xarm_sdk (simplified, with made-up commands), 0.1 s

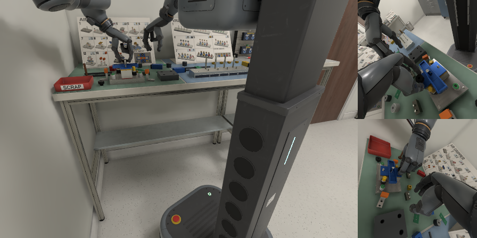R 509 -29 987, 0 0 -100, 88 47 0, 36, tips 17 20 124, 26 73 125, 6 73 125, -13 40 66. L 558 102 944, -1 1 -100, 49 87 0, 12, tips 16 -27 123, 25 -68 125, 6 -44 67, -13 -40 59. Base. Camera -278 454 1104, 68 -55 -48, -63 -78 1
right.set_servo_cartesian([508.8, -28.7, 987.1, -180.0, -0.3, 117.9])
right.set_gripper_position(322)
right.move_thumb(16.7, 20.4, 123.9)
right.move_index(25.9, 73.2, 124.6)
right.move_middle(5.6, 73.5, 124.7)
right.move_ring(-13.1, 39.8, 66.1)
left.set_servo_cartesian([557.6, 102.0, 943.5, 179.9, -0.5, 150.5])
left.set_gripper_position(111)
left.move_thumb(16.3, -27.0, 123.2)
left.move_index(25.4, -68.1, 124.8)
left.move_middle(5.6, -43.9, 67.0)
left.move_ring(-13.3, -40.1, 59.0)
base.move(0.0, 0.0, 0.0)

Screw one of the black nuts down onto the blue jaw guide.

right.set_servo_cartesian([508.6, -28.9, 987.5, -180.0, -0.3, 117.9])
right.set_gripper_position(324)
right.move_thumb(16.7, 20.6, 123.9)
right.move_index(25.7, 73.3, 124.6)
right.move_middle(5.6, 73.5, 124.9)
right.move_ring(-13.2, 39.8, 65.8)
left.set_servo_cartesian([556.2, 103.5, 943.9, 180.1, -0.3, 178.4])
left.set_gripper_position(119)
left.move_thumb(16.3, -25.6, 123.2)
left.move_index(25.3, -68.2, 124.7)
left.move_middle(5.6, -43.9, 68.5)
left.move_ring(-13.3, -40.1, 60.5)
